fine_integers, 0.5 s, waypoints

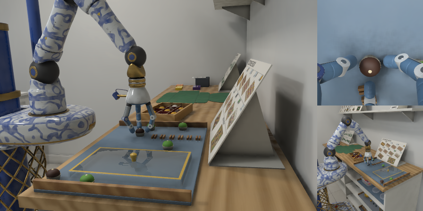R 464 -78 39, 1 0 -100, 67 75 0, 43, tips 0 -30 147, 26 15 146, -26 14 147. Base. Camera 729 -1019 307, -20 96 -19, 98 19 -4
46377,-7779,3874,11193,29303,52,4329,0,-2953,14663,2578,1506,14638,-2585,1431,14690,0,0,0

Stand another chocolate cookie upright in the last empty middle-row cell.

46392,-7779,3098,11196,29285,58,4333,0,-2961,14662,2586,1515,14632,-2598,1429,14685,11,-25,0
